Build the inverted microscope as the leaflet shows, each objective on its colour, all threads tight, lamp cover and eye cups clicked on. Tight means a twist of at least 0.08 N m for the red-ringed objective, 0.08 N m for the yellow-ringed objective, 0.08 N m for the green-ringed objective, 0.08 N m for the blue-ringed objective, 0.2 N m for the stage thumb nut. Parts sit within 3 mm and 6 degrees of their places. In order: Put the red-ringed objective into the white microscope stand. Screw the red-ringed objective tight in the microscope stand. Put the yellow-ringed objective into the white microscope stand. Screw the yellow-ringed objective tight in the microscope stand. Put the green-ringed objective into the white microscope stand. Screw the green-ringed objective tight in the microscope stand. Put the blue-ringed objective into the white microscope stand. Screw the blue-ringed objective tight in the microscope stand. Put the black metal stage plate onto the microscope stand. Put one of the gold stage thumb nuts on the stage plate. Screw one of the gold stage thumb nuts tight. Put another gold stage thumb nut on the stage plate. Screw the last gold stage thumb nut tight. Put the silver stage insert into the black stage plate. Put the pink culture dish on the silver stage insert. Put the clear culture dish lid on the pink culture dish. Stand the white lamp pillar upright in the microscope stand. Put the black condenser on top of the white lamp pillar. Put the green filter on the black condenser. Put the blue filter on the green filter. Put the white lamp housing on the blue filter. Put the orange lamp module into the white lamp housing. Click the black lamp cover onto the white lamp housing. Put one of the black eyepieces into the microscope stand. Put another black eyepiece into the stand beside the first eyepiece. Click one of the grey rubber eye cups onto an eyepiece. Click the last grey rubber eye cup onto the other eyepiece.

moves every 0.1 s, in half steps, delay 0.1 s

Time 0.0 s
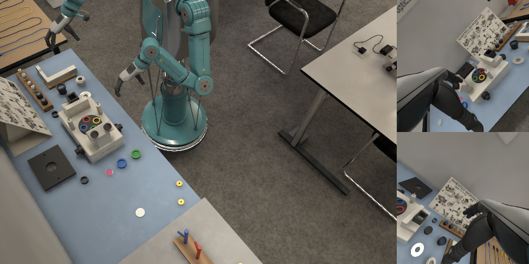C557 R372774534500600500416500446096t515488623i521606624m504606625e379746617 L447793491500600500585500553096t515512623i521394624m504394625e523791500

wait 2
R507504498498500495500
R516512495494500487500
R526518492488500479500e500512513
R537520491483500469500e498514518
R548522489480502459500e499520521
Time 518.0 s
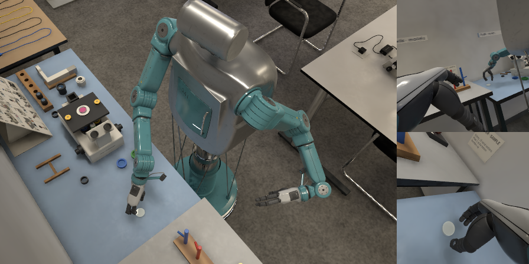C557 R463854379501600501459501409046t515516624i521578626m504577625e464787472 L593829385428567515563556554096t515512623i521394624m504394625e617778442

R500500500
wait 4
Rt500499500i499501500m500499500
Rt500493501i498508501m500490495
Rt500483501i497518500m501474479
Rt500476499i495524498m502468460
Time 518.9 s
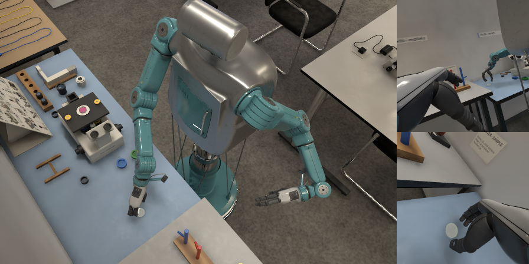C557 R463854379501600501459501409051t515510625i519586627m504566619e464787471 L593829385428567515563556554096t515512623i521394624m504394625e617778442

Rt501478498i496520497m502479461
Rt500486498m501491473
Rm501499487
Rm500499492
hold
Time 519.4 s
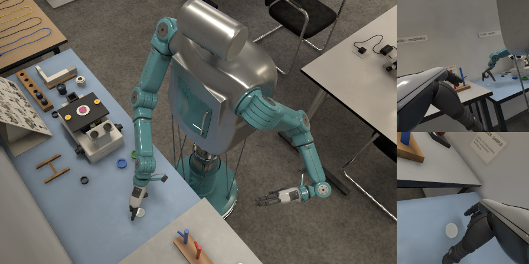C557 R463854379501600501459501409071t515488623i516606624m506544577e464787471 L593829385428567515563556554096t515512623i521394624m504394625e617778442

hold
hold
R500502500t500502501i499497501
R499508497t500511502i499488502
R499516496t500516501i500483499e499494491
R500518494t500512501i500486497e498492487
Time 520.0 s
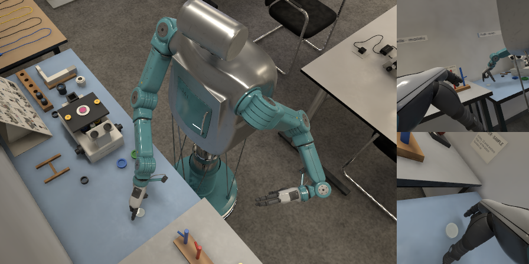C557 R463856379501600501459501409058t515495624i515594626m506543574e464786470 L593829385428567515563556554096t515512623i521394624m504394625e617778442

R500518494498500499500t500508500i500490490e503492486
R500520494i501490484e505492487
R499522496i500496492e505492485
R499524496t500503494i500497492e508494484
R499524496t501509488i500499497e512494485
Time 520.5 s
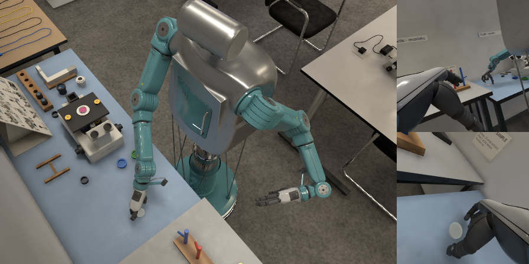C557 R463862377501600500459501409043t515504624i515581611m506543574e465784466 L593829385428567515563556554096t515512623i521394624m504394625e617778442

R498524499t501512487i500499500e512494485
R498524499t501507498i501496498m500500499e512492485
R498514499t499499498i500499499m500500501e508494490
Rt500500497i500501500
Rt499501497i500499499m500500499
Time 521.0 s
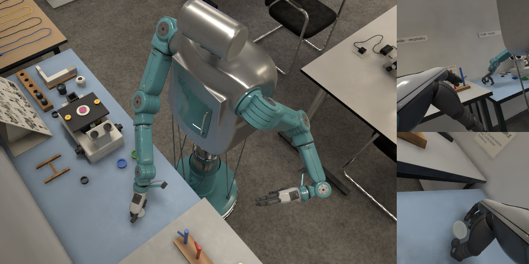C557 R462866377501600500459501409031t516514614i516578608m506543574e467783463 L593829385428567515563556554096t515512623i521394624m504394625e617778442

Rt500504497i501496498m500500497
R502500501
R502502501t500499498i500501500m500500501
R500504500t500499496i499504501
R500506500t500498497e500496494
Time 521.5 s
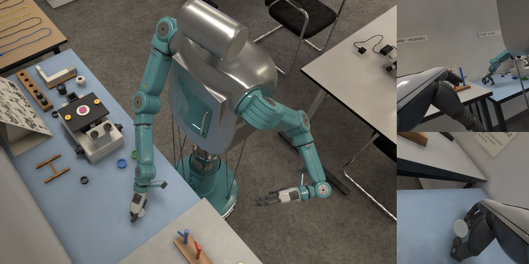C557 R463867377501600500459501409029t515516610i516577607m506543573e468783463 L593829385428567515563556554096t515512623i521394624m504394625e617778442

R500506500e498494493
R500504500499500502500t500500499e500494494
R501504498e504496495
R500506500
R500500500
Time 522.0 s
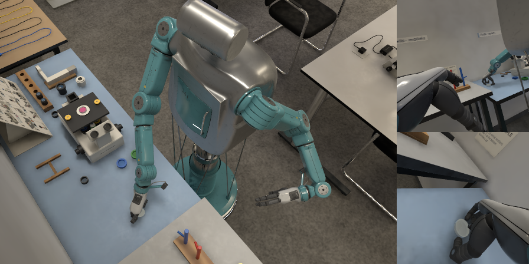C557 R463868377500600500459500409030t515516607i516579608m506543574e468782462 L593829385428567515563556554096t515512623i521394624m504394625e617778442

hold
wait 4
Ri500499500
Rt501505500i501495500
R500502500
Ri501495500
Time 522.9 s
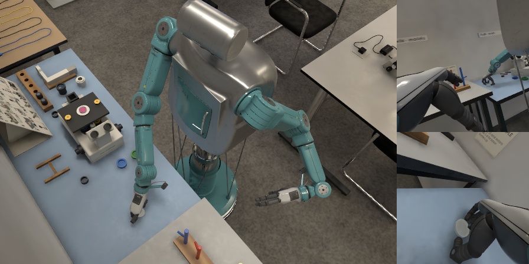C557 R463868377500600500459500409027t516518607i516576608m506543574e468782462 L593829385428567515563556554096t515512623i521394624m504394625e617778442

R500502500t501504499i501495500
R500504500i500495500
Rt500498500i500499500
R499502502t500500499i500498499m500500499
Rt499501499i500498499m500500497
